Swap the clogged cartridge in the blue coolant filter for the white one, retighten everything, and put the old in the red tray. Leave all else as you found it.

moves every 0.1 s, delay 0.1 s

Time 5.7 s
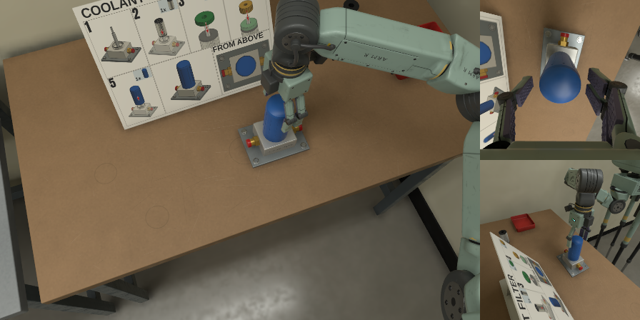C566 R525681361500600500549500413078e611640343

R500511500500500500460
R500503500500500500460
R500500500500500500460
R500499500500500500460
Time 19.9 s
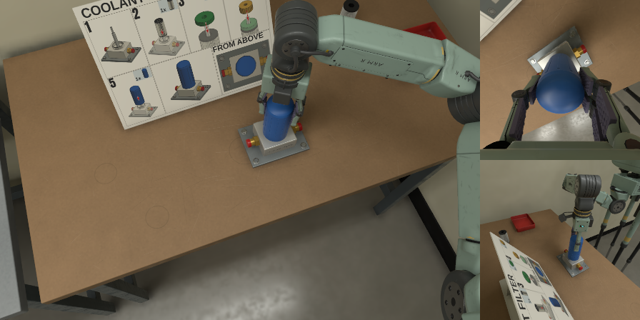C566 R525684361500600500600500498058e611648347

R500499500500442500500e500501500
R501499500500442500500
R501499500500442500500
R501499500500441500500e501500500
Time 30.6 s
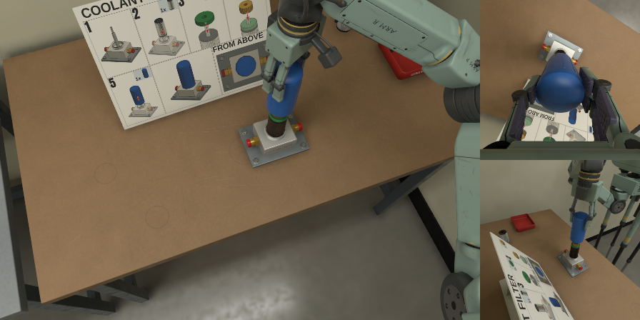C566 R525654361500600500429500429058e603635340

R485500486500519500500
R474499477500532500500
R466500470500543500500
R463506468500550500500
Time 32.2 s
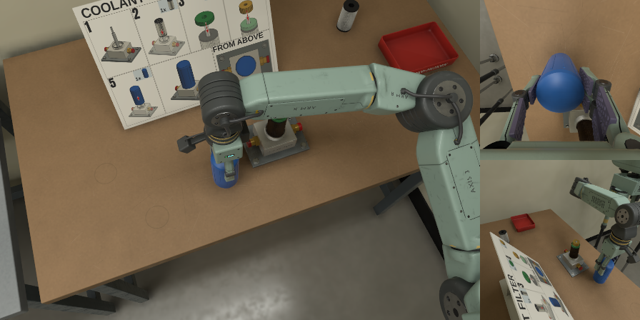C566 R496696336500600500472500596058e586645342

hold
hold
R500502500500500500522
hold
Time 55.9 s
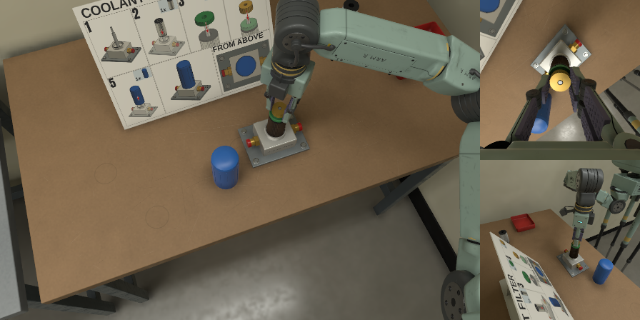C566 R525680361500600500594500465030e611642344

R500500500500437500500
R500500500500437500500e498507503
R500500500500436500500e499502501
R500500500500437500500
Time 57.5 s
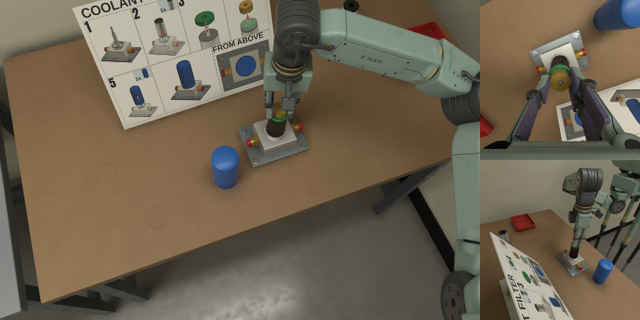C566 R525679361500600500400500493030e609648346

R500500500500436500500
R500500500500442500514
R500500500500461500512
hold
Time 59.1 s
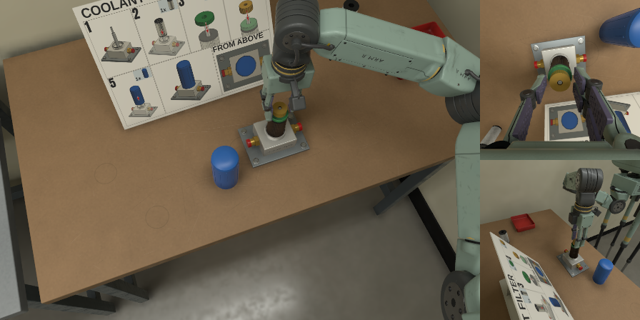C566 R525679361500600500400500491042e610645345

R500500499500563500500e504482492
R500500500500562500500
R500499500500563500500e502494497
R500500500500564501500e501501500
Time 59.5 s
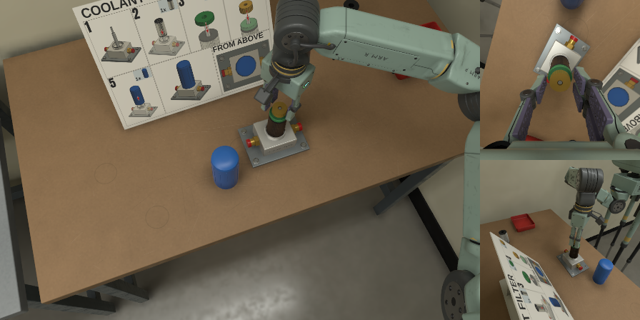C566 R525679361500600500440500580042e611638342

R500500500500563501500e500504502
R500500500500562500500e500500500
R500500500500562500500e499501501
R500500500500562500500
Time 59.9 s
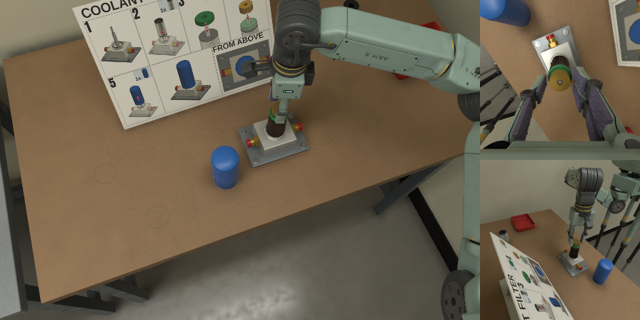C566 R525679361500600500525500597042e611639342

R500500500500562500500e500500500
R500500500500563500500
R500501500500562500500e500504502
R500499500500563500500
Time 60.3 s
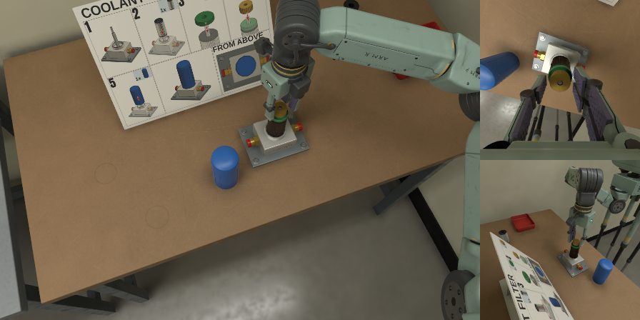C566 R525679361500600500591500541042e611638342

R500500500500562500500e500505502
R500500500500563500500
R500501500500563500500e500504502
R500499500500563500500
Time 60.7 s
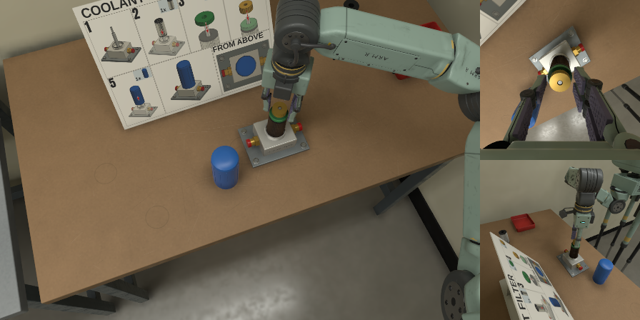C566 R525679361500600500589500455042e611638342

R500500500500563500500e500499499
R500500500500557500460e500500500
R500500500500538500460
R500500500500516500460
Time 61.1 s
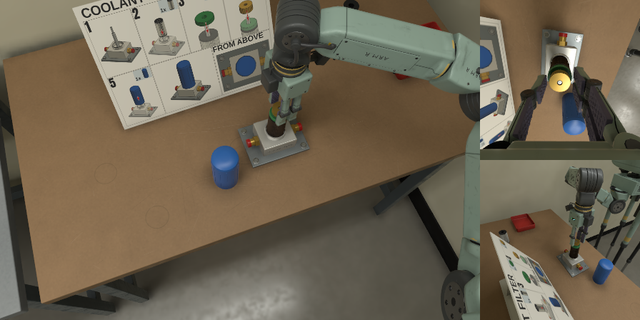C566 R525679361500600500537500407039e611638342

hold
hold
hold
hold
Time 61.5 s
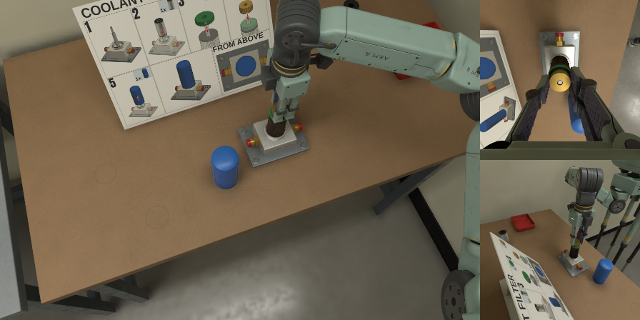C566 R525679361500600500531500405030e611638342

hold
hold
hold
R500500500500475500500
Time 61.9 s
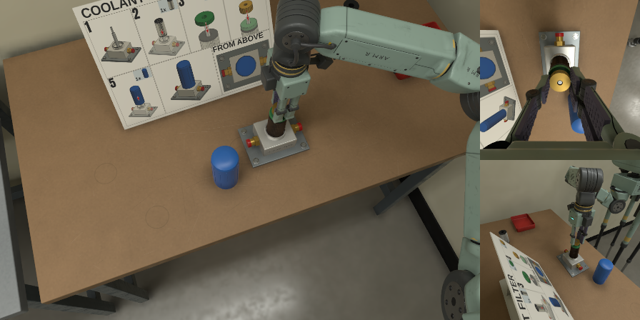C566 R525679361500600500531500405030e611638342

R500500500500450500500
R500500500500439500500e497520509
R500500500500437500500
R500499500500437500500
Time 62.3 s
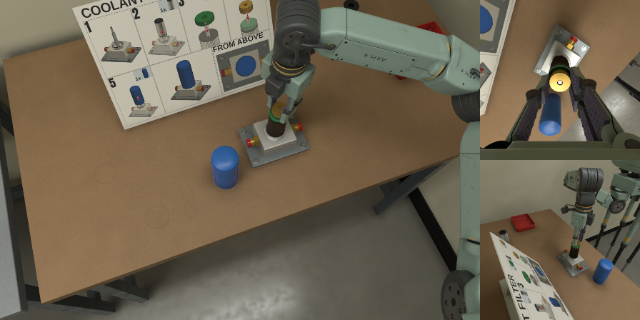C566 R525679361500600500589500455030e610644345

R500499500500437500500
R500499500500437500500
R500499500500438500500e498502501
R500499500500438500500
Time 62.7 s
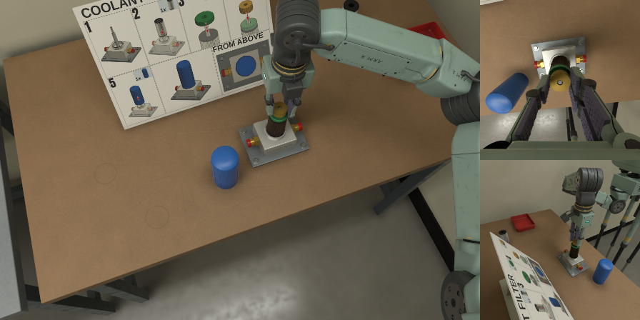C566 R525679361500600500595500532030e609648346

R500499500500438500500e501497499
R500499500500437500500e500497499
R500498500500437500500
R500498500500436500500e500498499
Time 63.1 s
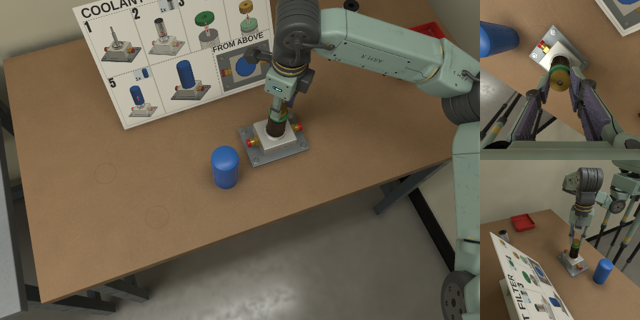C566 R525679361500600500535500594030e609648346

R500498500500438500500
R500498500500438500500e500497499
R500498500500438500500e501495498
R500498500500438500500
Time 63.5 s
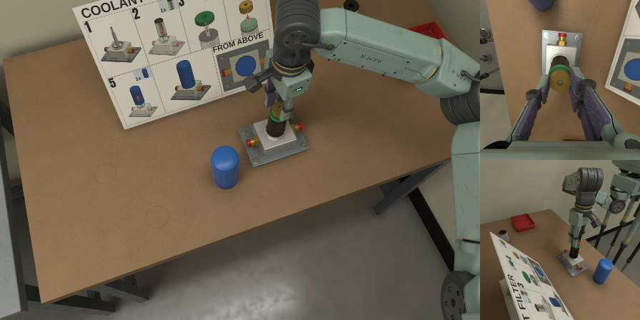C566 R525679361500600500441500580030e609647346

R500498500500436500500e500498499
R500497500500437500500
R500497500500437500500e499503501
R500498500500436500500e500498499
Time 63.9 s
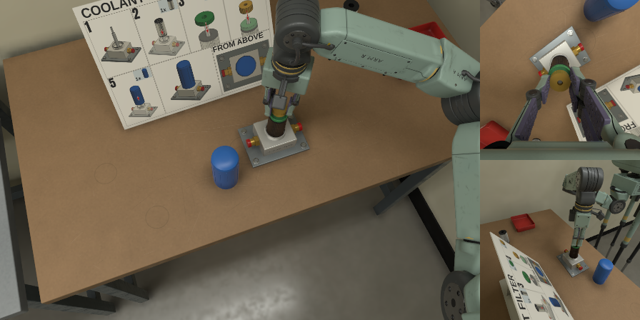C566 R525678361500600500401500515030e609648346

R500500500500436500500
R500500500500436500500e499503501
R500500500500439500500e502497499
R500499500500452500500
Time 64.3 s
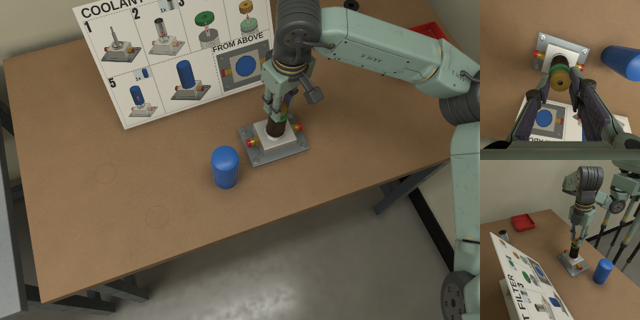C566 R525678361500600500427500432030e609649346

R500497500500468500500
R500498500500484500500
hold
hold
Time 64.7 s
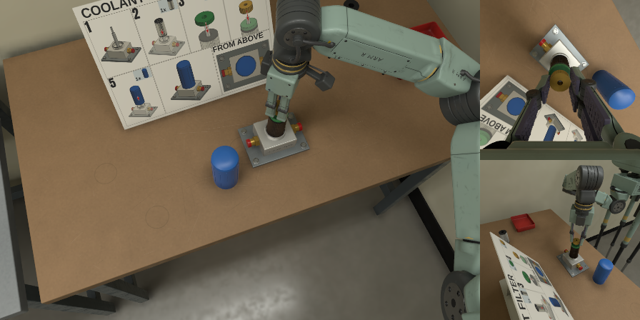C566 R525678361500600500460500408030e609648346

hold
R500494500
R500489500
R500486500
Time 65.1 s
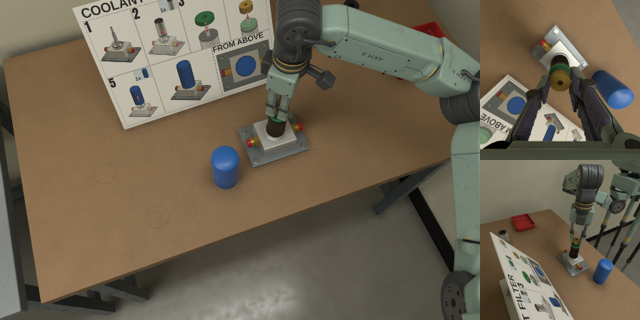C566 R525676361500600500460500408030e608647346

R500487500
R500492500
hold
hold
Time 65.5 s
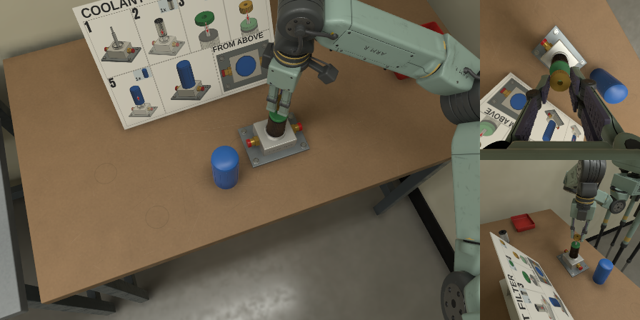C566 R525672361500600500460500408030e607645345

R504500490
R509500479500501500500
R514502466500502500500
R517507459500503500500
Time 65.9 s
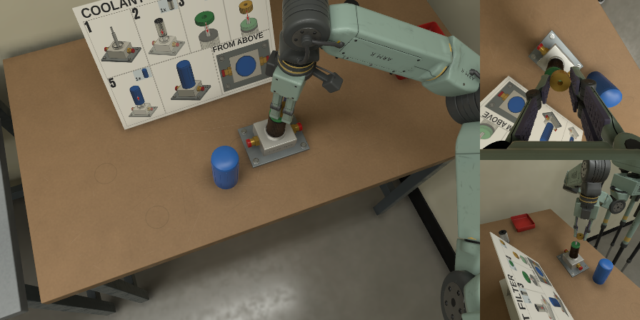C566 R527672355500600500459500409030e610645345

R515524464499504500500
R512541472499504500500e519515504
R508551480498504499500e515521506
R506553484499503499500e512522506
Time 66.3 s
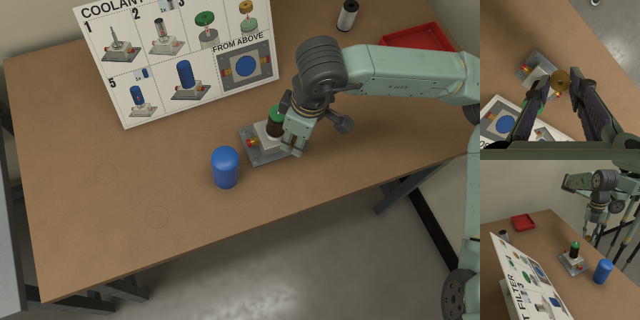C566 R533687340500600501454501411030e620650347

R505551487499503500500e511521505
R505550488500503500500e510522505
R504543491e507520504
R502534495
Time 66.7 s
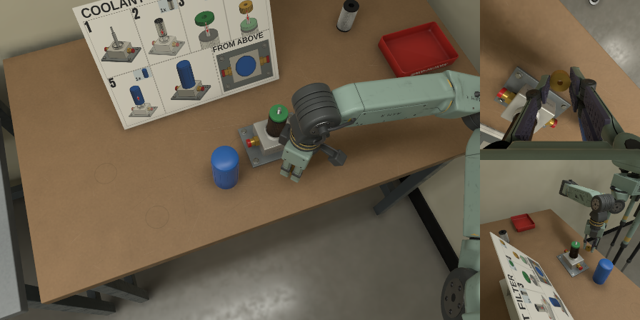C566 R535708335500600501450501413030e624659349

R501523498
R500514499
R500506500
hold
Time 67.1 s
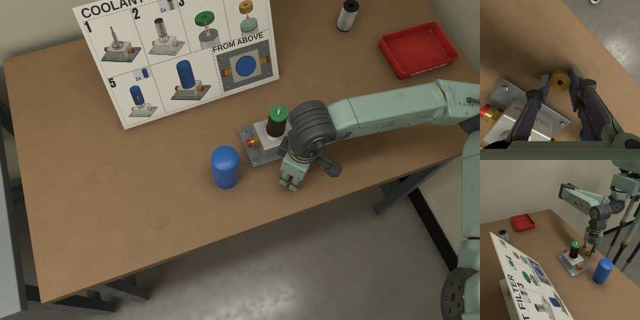C566 R535715335500600500450500413030e624663349

hold
R500500500500500500520
hold
hold
hold
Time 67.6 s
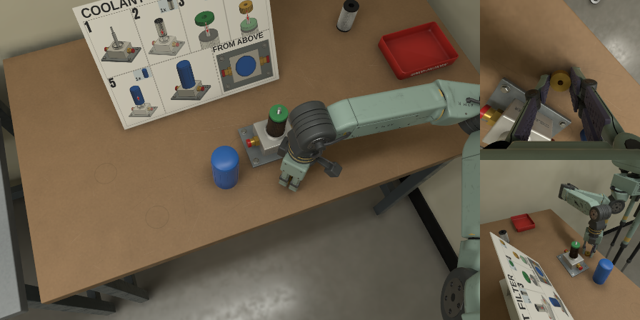C566 R535715335500600500450500413035e624663349

hold
hold
R500498500
R500489501
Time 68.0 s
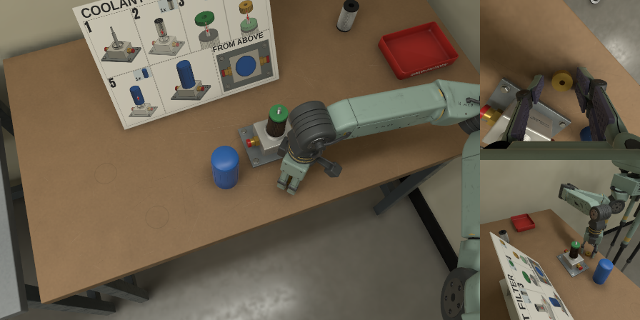C566 R535714335500600500450500413050e624662349

R500476502500502500508
R498461506500505500500
R496452510500509500500
R494447515500512500500
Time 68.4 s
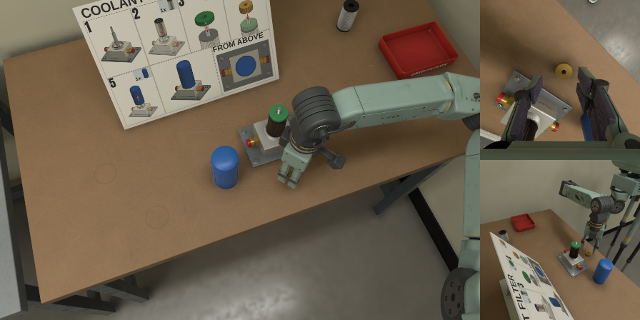C566 R535700337500600500444500417058e623655348

R492448519500513500500
R489452526500514500500
R486458534500515500500
R483468541500514500500
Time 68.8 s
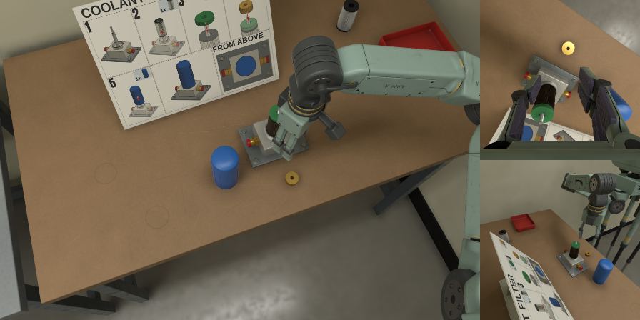C566 R530680348500600500429500430058e617645345

R483480542500512500500
R488501531501509500500
R494518517501505500500
R498524506
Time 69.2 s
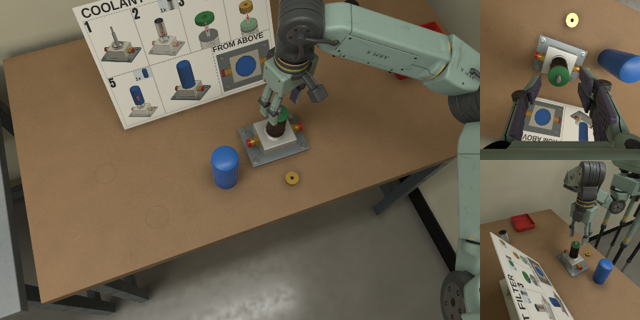C566 R525678360500600500420500439058e610645345

R500519502
R500510500
R500503500
hold
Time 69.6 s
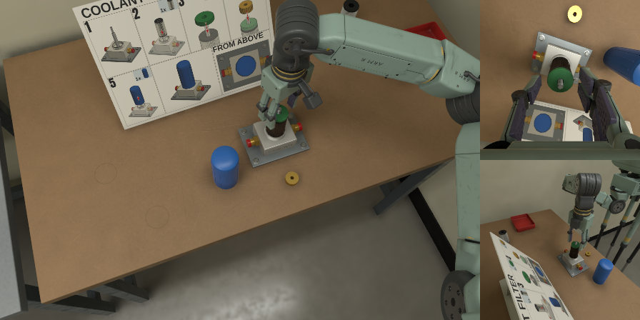C566 R525683361500600500420500439058e611647346

R500500500500500500460
R500500500500500500460
R500500500500500500460
R500500500500500500460
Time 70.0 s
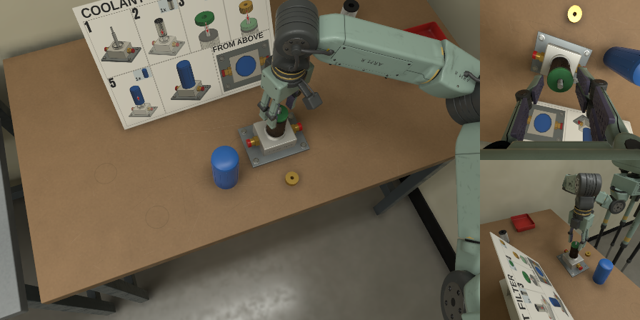C566 R525683361500600500420500439043e611647346

R500500500500500500460
R500500500500500500490
R500500500500500500490
R500500500500500500490
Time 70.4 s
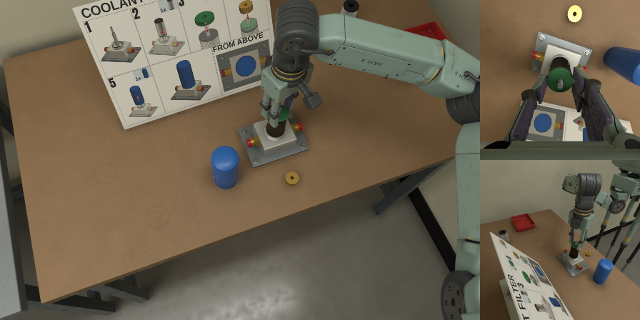C566 R525683361500600500420500439039e611647346

R500499500
R500494500
R500488500
R500482500
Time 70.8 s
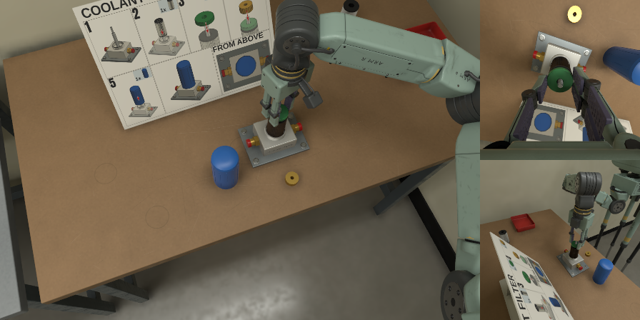C566 R525681361500600500420500439039e610646345

R500481500
R500482500
R500485500
hold
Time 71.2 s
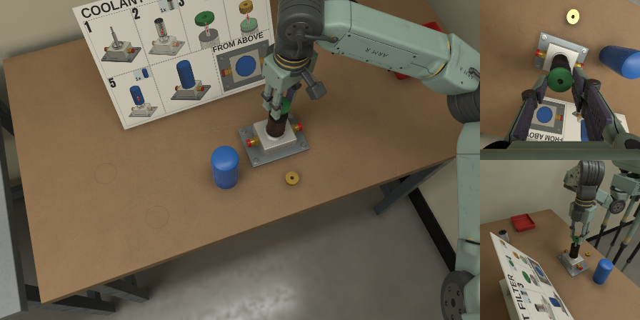C566 R525673361500600500420500440039e609643344

R500497500
R500500500
hold
R502500500500501500500
R512500500500509500500
R525500499500518500500
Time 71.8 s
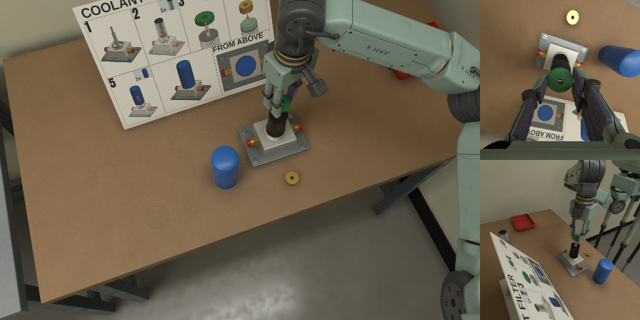C566 R527673361500600500418500443039e610642344

R541500499500529500500e542491493
R550504499499538500500e551490489
R546519499499544500500
R537537499499546500500
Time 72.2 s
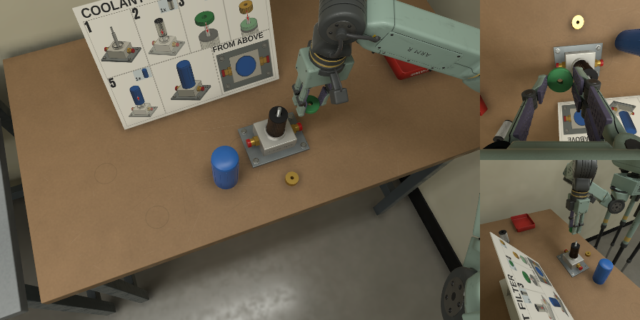C566 R545675360499600501400499490039e630639340

R528550499499546499500e535512495
R524554499499545500500e529523500
R520554499500543500500e526523500
R517553500500540500500
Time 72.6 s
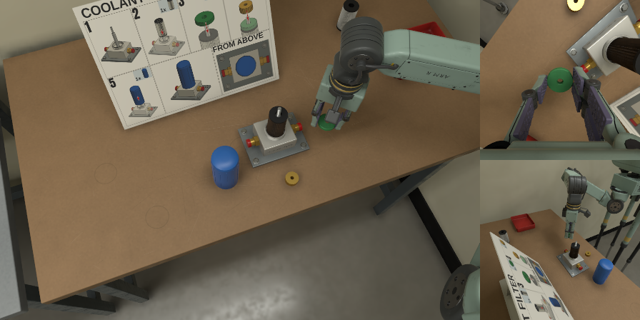C566 R555697360500600500414500551039e643646339

R512546500500529500500
R507537500500516500500
R503526500500507500500
R501516499
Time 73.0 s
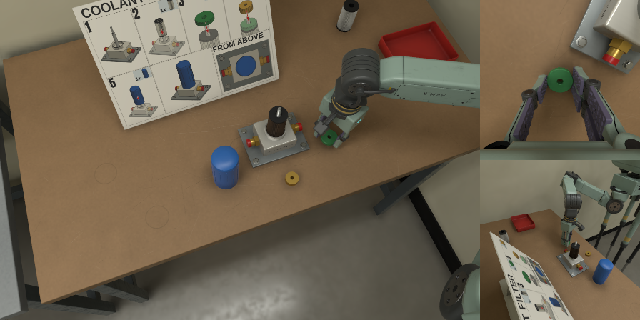C566 R559712360500600500432500574039e646650339

R500507500
hold
hold
R500501500500500500519
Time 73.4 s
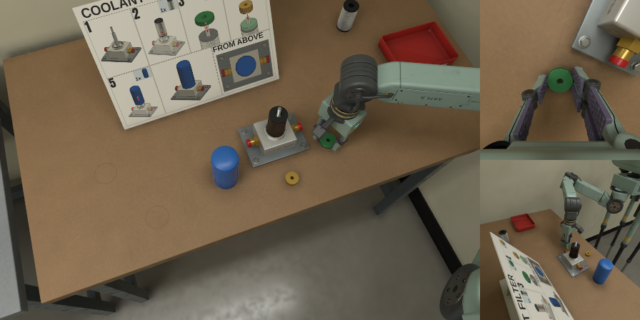C566 R559715360500600500433500574039e647652339

hold
hold
hold
hold
